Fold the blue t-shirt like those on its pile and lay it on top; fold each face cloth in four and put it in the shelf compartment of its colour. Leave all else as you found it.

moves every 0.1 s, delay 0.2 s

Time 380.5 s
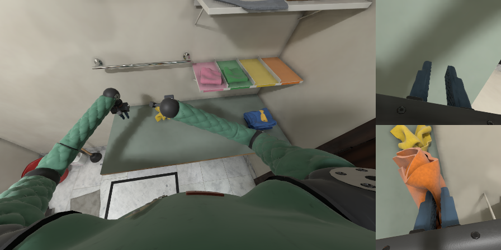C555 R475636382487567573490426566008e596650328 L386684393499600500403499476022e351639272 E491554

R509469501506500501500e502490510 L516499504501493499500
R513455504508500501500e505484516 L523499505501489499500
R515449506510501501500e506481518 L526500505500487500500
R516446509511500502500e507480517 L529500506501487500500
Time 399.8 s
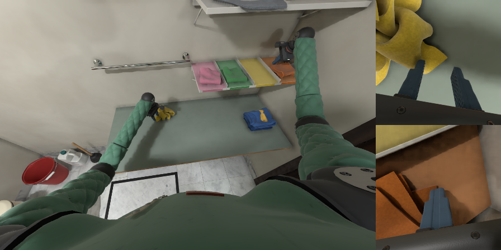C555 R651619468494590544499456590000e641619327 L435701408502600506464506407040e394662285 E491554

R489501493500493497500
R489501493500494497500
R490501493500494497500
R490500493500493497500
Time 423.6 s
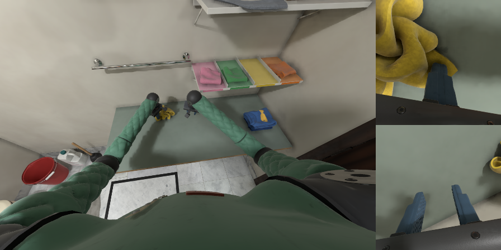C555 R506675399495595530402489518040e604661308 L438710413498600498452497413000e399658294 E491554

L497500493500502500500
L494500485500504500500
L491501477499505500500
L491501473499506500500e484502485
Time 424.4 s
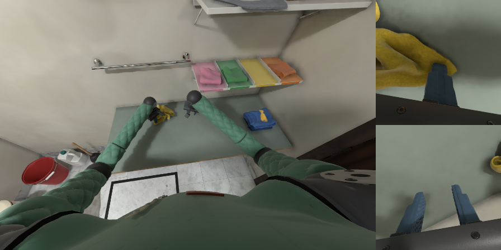C555 R506675399495595530402489518040e604661308 L433710401498600498441498419000e389660283 E491554

L492501473499509500500
L493501476499508500500
L495501480499506500500
L496500484499505500500
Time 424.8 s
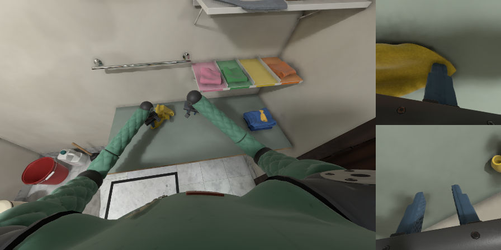C555 R506675400495595530402489518040e604661308 L430710391498600498431497427000e382661275 E491554

L497500490
hold
hold
hold
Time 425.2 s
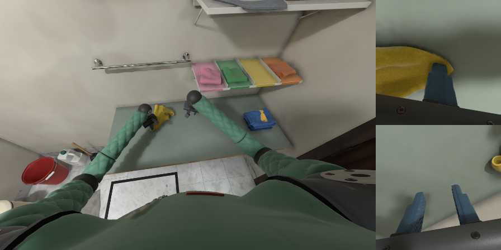C555 R507675400495595530402489518040e604661308 L429710387498600498428497430000e379661272 E491554

hold
L495501492500501500500
L490501485500502500500
L484500478499503500500
L480500474499503500500
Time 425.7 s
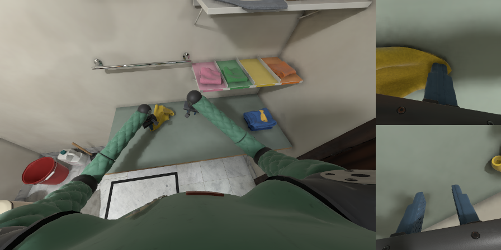C555 R506675399495595530402489518040e604661308 L427710384498600498427498431000e377661269 E491554

L479500473499504500500
L479499473500504500500e479493481
L479499473500504500500
L479500474499503500500
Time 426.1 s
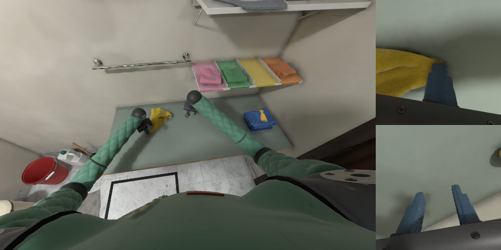C555 R507675400495595530402489518040e604661308 L421710376498600498424497435000e371660262 E491554

L479499476499503500500
L479499476500503500500
L479499476500504500500
L479499476500503500500
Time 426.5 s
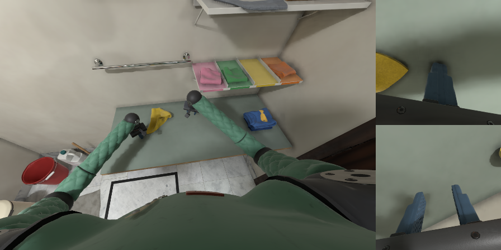C555 R507675400495595530402489518040e604661309 L412710366498600498421497439000e363657253 E491554

L481498478500503500500
L484499480500503500500
L488499485
L491499489500501500500
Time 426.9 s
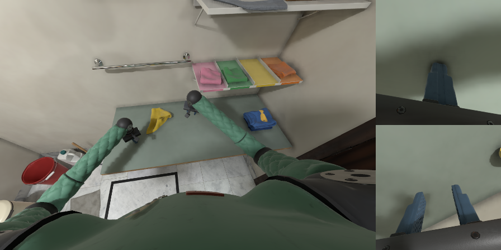C555 R507675400495595530402489518040e605661309 L403710356498600498418498443000e353652241 E491554

L496498494
hold
hold
hold
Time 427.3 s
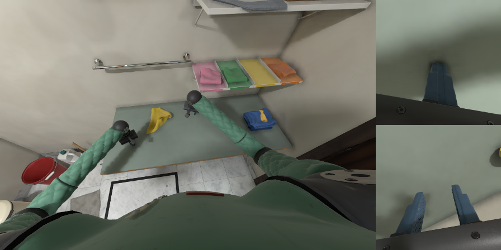C555 R507675400495595530402489518040e605661309 L400710353499600498417498444000e351650238 E491554

hold
L501499499
L502499499
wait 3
L506489505500499500540
L511480512501498499540
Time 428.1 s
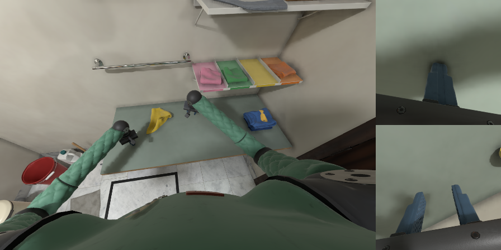C555 R507675400495595530402489518040e605661309 L401711353499600498417498444000e351650238 E491554

L518481520502496499540
L523488526502494498540
L527493530502493498525
L528495531502494498500
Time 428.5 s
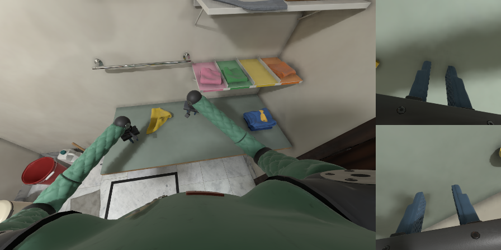C555 R507675400495595530402489518040e605661309 L406705359500600500420500440034e354652242 E491554

L528497530502494499500e526511533
L527497529502494499500
L522498523501496499500
L517498516501497499500
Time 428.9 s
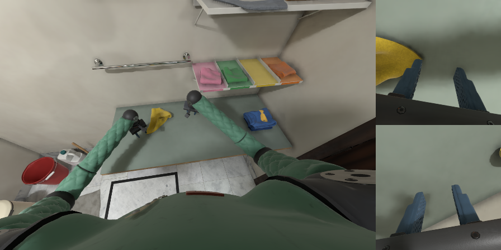C555 R507675400495595530402489518040e604661309 L416704372502600502426503433048e363657253 E491554

L510498509
hold
hold
hold
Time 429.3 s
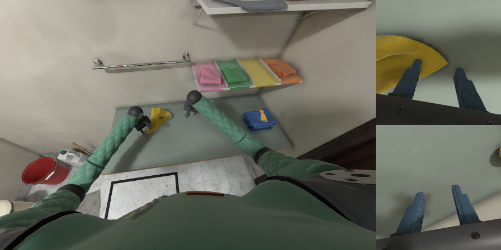C555 R507675400495595530402489518040e604661308 L422703378503600503429504430048e370659261 E491554

L500500500500505500503
L501500501500509500500
L501500502501513500495
L501501502501516500500
L501502501500518500500
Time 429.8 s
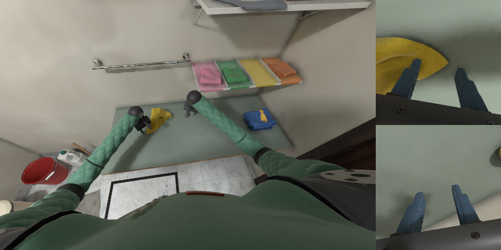C555 R507675400495595530402489518040e604661308 L422704379504600503423505437051e369658262 E491554

L502504501500518500500
L503505500500517500500
L503507499500514500500
L502510500500508500500
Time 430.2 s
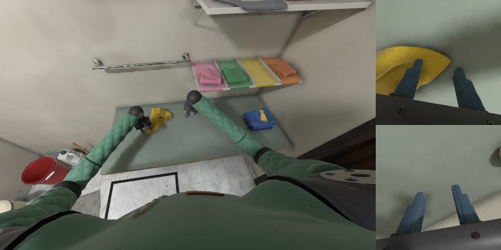C555 R507675400495595530402489518040e604661308 L423706379504600502409505458047e366655264 E491554

L502514500
L502509500
L501502499
hold
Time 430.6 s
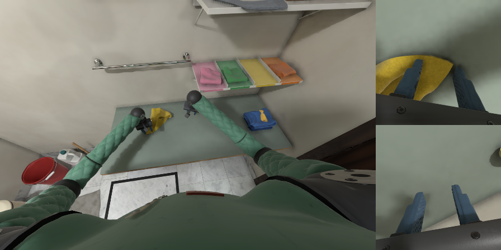C555 R507675400495595530402489518040e604661308 L423711380505600502406505467046e366655265 E491554

L501501499500500500500
L501501499500500500492
L501502499
L501503499
L500503499500500501492
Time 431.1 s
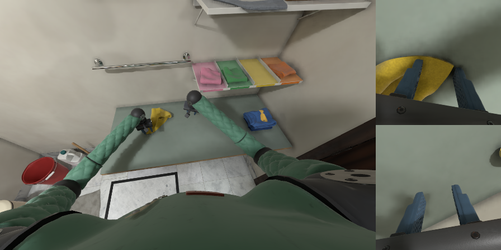C555 R507675400495595530402489518040e604661309 L423711380505600502406505467046e366655265 E491554

hold
L499503498500500501492
hold
L498503498499500501492
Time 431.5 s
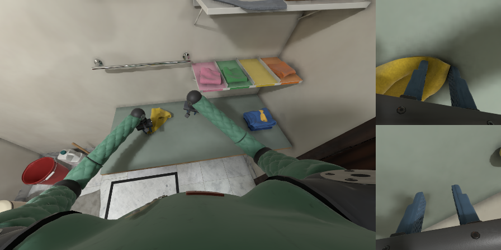C555 R506675400495595530402489518040e604661309 L424711380505600502405506468032e366656265 E491554

hold
L497503498499499501493
hold
L496503497500500501495
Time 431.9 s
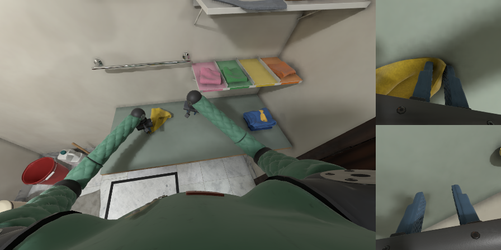C555 R506675400495595530402489518040e604661309 L424710380506600502405506468012e366656265 E491554

hold
L497503498499500502497
L498503498
hold
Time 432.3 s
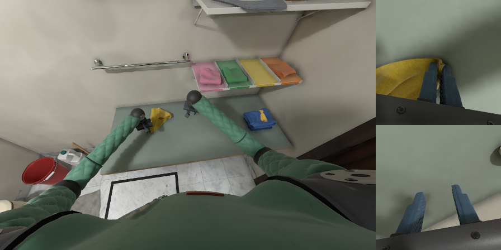C555 R506675400495595530402489518040e604661309 L424710380506600503405507468005e366656265 E491554

L498502497
L498495494499501502500
L498487490499502502500
L498482483500504502500
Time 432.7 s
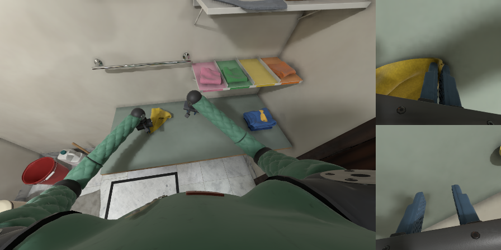C555 R506675400495595530402489518040e604661309 L424710380505600502405506468005e366655265 E491554

L497482476501506503500
L496487468501507503500
L496492464502508503500e481491481
L496497464502508502500e480490479
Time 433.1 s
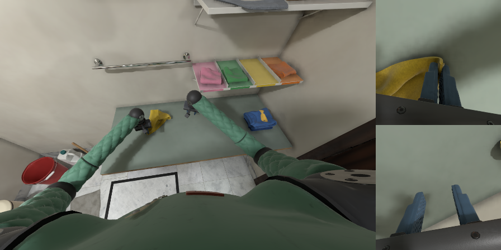C555 R507675399495595530402489518040e604661308 L423705374502600502404503473005e362653261 E491554

L496500465501508502500
L496500469501508501500
L498500473501507500500
L498500477500505500500
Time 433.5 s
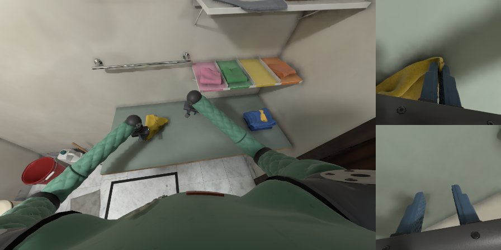C555 R507675400495595530402489518040e604661309 L421704358499600505401500485005e351649249 E491554

L499500483500504501500
L500499491
L501499496500501500500
hold
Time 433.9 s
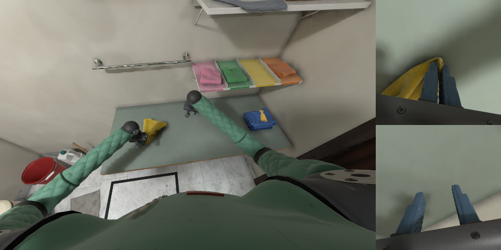C555 R507675400495595530402489518040e604661309 L420704350499600506400499493005e348646243 E491554

hold
hold
L501489503501503501500
L501479508502507501500
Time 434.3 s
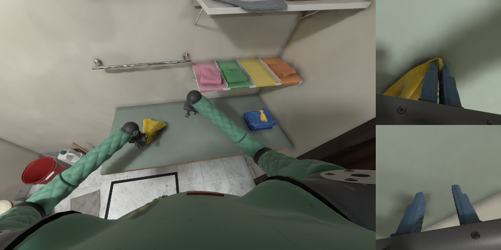C555 R507675400495595530402489518040e604661309 L420704350499600505400500493005e348646243 E491554

L500470512503510501500
L500466514503511501500
L502464514503513502500
L503464514504514503500
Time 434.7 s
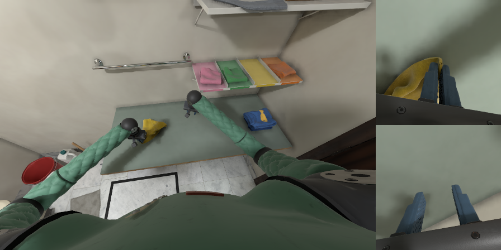C555 R507675400495595530402489518040e604661309 L420694354499600509400498505005e345643248 E491554

L503465514505515504500
L503468514505515504500
L504469513504515504500
L505471513504515504500
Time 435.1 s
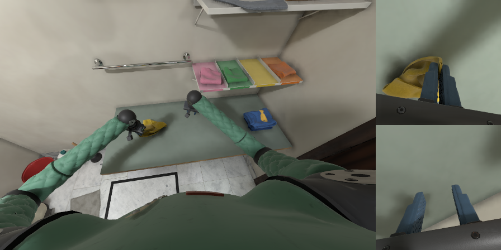C555 R507675400495595530402489518040e604661309 L420682359497599515403493523005e343639253 E491554

L505470513505515504500
L506471511505515504500
L507471509505515504500
L509471509505516504500
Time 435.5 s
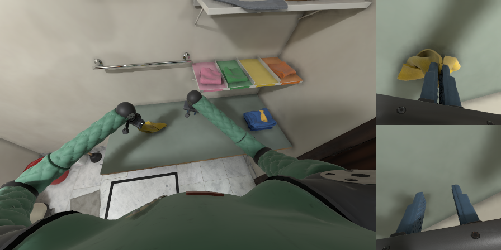C555 R507675400495595530402489518040e604661308 L422668365495597523412485544005e341633261 E491554

L509472508505515504500
L508470507505515505500
L508470506505514506500
L509470505505514507500
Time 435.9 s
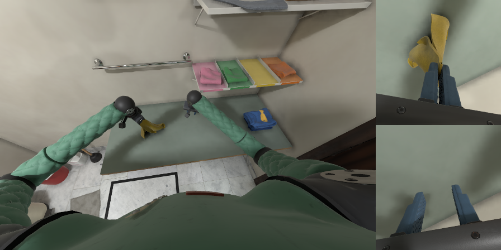C555 R507675400495595530402489518040e605661308 L425659369495595530422477559005e339629265 E491554

L509471505505514507500
L508470505505514508500
L509471504504514508500
L510471504505514508500
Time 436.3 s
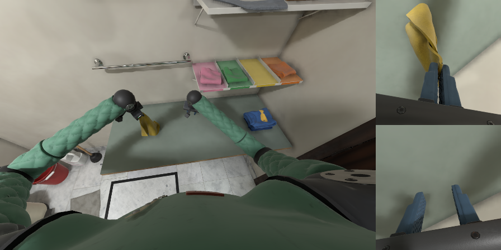C555 R507675400495595530402489518040e604661308 L428647371493592538439466571005e338624271 E491554

L510471504505514508500
L510471505505513508500
L511470505505514507500
L513472504505514507500
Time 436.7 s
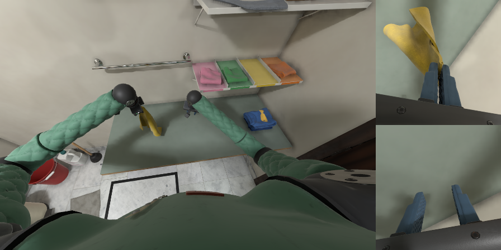C555 R507675400495595530402489518040e605661308 L432634374490588547461454579005e338617279 E491554

L511474503504513507500
L510476502504511506500
L508481501503509505500
L506487500503506504500
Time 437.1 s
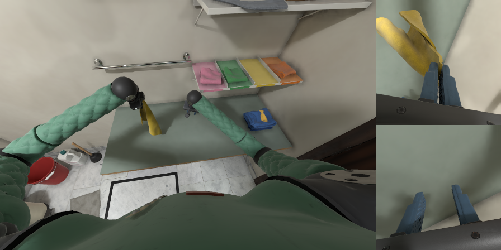C555 R507675400495595530402489518040e604661308 L436623376491584553480446582005e337612285 E491554

L503493500502503502500
hold
hold
hold
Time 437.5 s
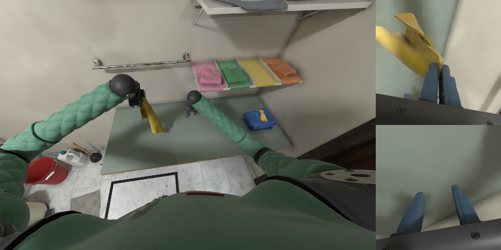C555 R507675400495595530402489518040e604661308 L437620376491582556487443581005e337611286 E491554

hold
hold
hold
hold
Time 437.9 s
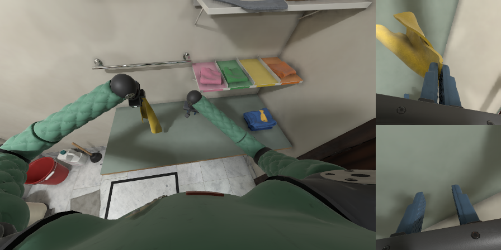C555 R507675400495595530402489518040e604661308 L437620376491582556487443581005e337611286 E491554

hold
hold
hold
hold
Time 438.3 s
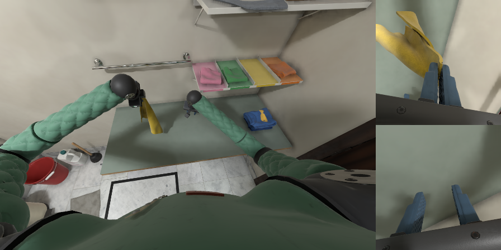C555 R507675400495595530402489518040e604661308 L437620376491582556487443581005e337611286 E491554

hold
hold
hold
hold
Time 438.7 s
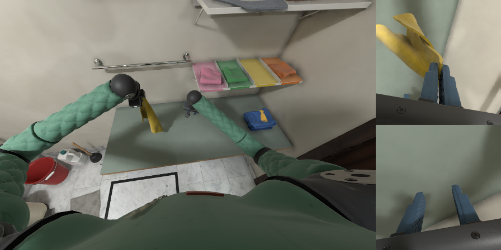C555 R507675400495595530402489518040e604661308 L437620376491582556487443581005e337611286 E491554

hold
hold
hold
hold
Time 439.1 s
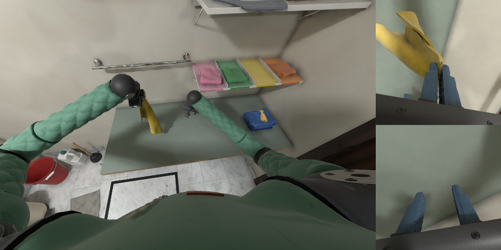C555 R507675400495595530402489518040e604661308 L437620376491582556487443581005e337611286 E491554

hold
hold
hold
hold
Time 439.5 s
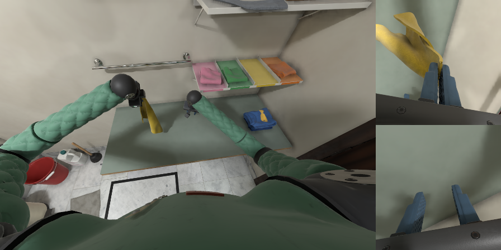C555 R507675400495595530402489518040e604661308 L437620376491582556487443581005e337611286 E491554

hold
hold
hold
hold
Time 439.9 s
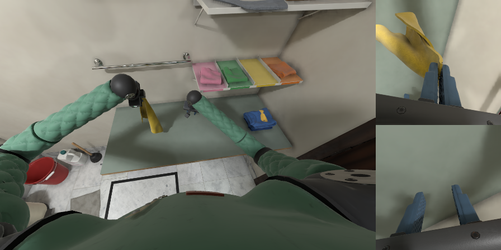C555 R507675400495595530402489518040e604661308 L437620376491582556487443581005e337611286 E491554

hold
hold
hold
hold
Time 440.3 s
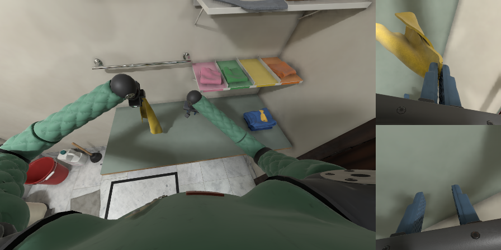C555 R507675400495595530402489518040e604661308 L437620376491582556487443581005e337611286 E491554

hold
hold
hold
hold
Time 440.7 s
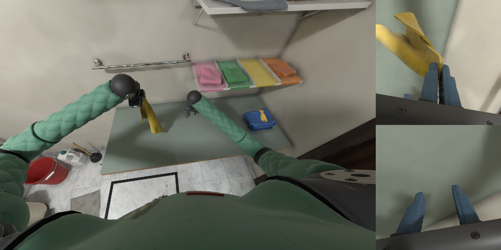C555 R507675400495595530402489518040e604661308 L437620376491582556487443581005e337611286 E491554

hold
hold
hold
hold
hold
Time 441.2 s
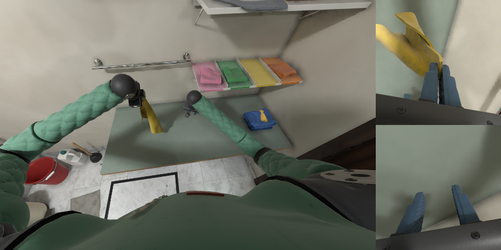C555 R507675400495595530402489518040e604661308 L437620376491582556487443581005e337611286 E491554

hold
L502498499500497499500
L502498498500493496500
L502498498500489494500
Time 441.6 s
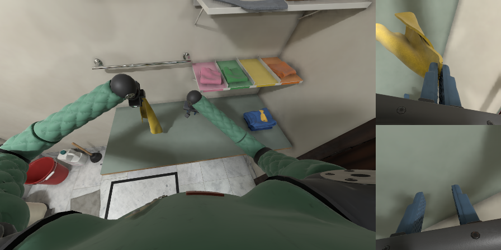C555 R507675400495595530402489518040e605661308 L437620376491583556485444581005e338611286 E491554

L501498498500486493500
L501497498500485493500
L502497498500485493500e510509506
L503498498500485493500
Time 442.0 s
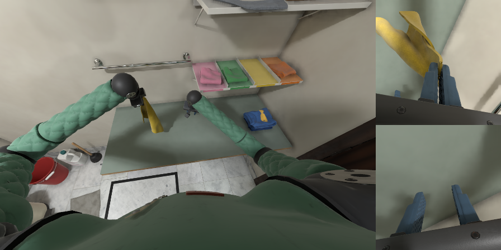C555 R507675400495595530402489518040e604661308 L437620375489584554465446577005e340615287 E491554

L503497499500484492500
L503498499500484492500
L502498498500485492500
L502498498500485492500
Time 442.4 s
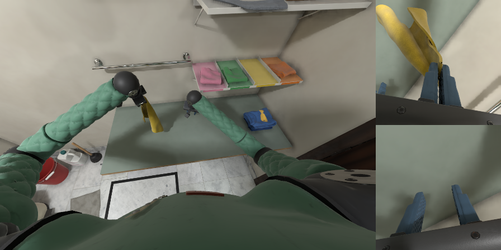C555 R507675400495595530402489518040e604661308 L438620375487585551444451567005e344619289 E491554

L502498497499485492500e505502506
L502498498500485492500e499492507
L501498499500485493500e496487508
L502498498500485492500e497487508
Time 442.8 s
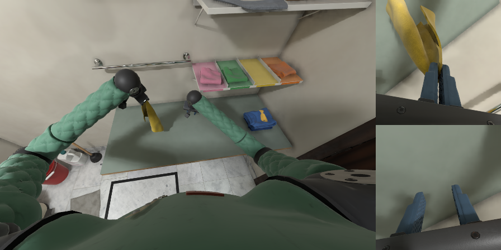C555 R507675400495595530402489518040e604661308 L438619375486587548428458555005e347622289 E491554

L502497498500484492500e497487508
L502498498500484493500e497487508
L502498499500485493500e497487508
L502498498501485493500e497487507
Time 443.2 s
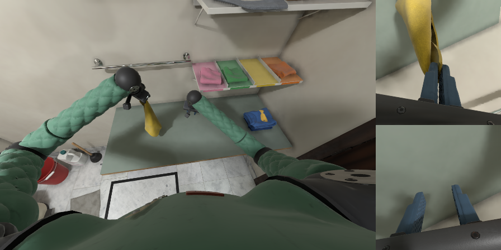C555 R507675400495595530402489518040e604661308 L439619375485588545412468534005e344615293 E491554

L502498498501484493500e497487507
L502498498501484493500e497486507
L501498498500485494500e497486507
L502498498500485494500e496486507
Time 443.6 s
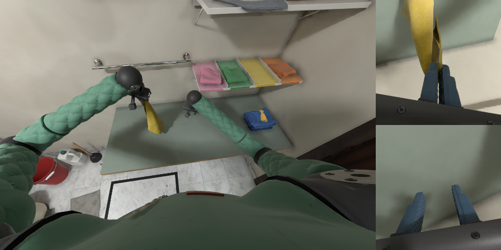C555 R507675400495595530402489518040e604661308 L439619374484589542404477513005e342609295 E491554

L502498499501485493500e497487506
L502499498501484493500e498488506
L502498498501484493500e501494505
L502498498501484493500e501495505
